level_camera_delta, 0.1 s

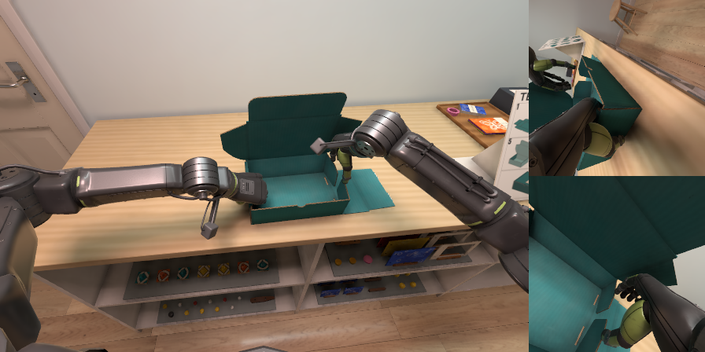R 202 432 447, 13 99 5, -9 -4 100, 67, tips 15 6 124, 21 88 126, 4 88 125, -13 88 121, -27 88 110. L -40 511 400, -11 86 49, -99 -10 -5, 3, tips 13 -38 124, 19 -57 125, 4 -56 125, -13 -54 120, -27 -54 109. Base. Head 12 46. Camera 1381, 0 72 69, 100 0 0

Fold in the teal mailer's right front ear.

R504501502499500499501t500500500i500500500m500500500r500500500l499502499 L499503500500500501497t504471487i501518493m500505498r500503499l500500500 B500500500 E500500
